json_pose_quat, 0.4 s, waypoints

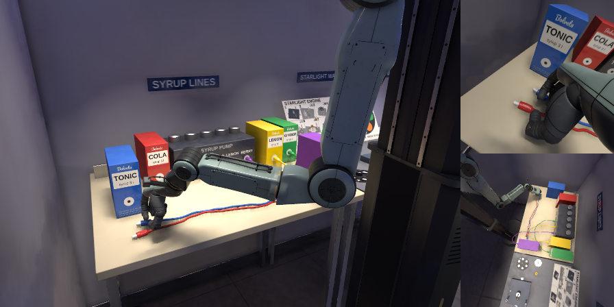R 541 -245 886, 27 10 -96, 36 -93 0, 14, tips 23 33 129, 23 79 130, 8 52 89, -13 48 79. Base. Camera 454 520 1364, -19 -92 -33, -98 21 -1
{"arm": {"position": [0.541, -0.245, 0.886], "rotation": [0.027, -0.972, -0.181, -0.145], "gripper": 0.014, "thumb": [0.023, 0.033, 0.129], "index": [0.023, 0.079, 0.130], "middle": [0.008, 0.052, 0.089], "ring": [-0.013, 0.048, 0.079]}, "base": [0.000, 0.000, 0.000]}

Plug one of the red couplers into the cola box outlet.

{"arm": {"position": [0.541, -0.247, 0.876], "gripper": 0.012, "thumb": [0.023, 0.035, 0.129], "index": [0.023, 0.077, 0.130], "middle": [0.008, 0.052, 0.090], "ring": [-0.013, 0.049, 0.079]}}
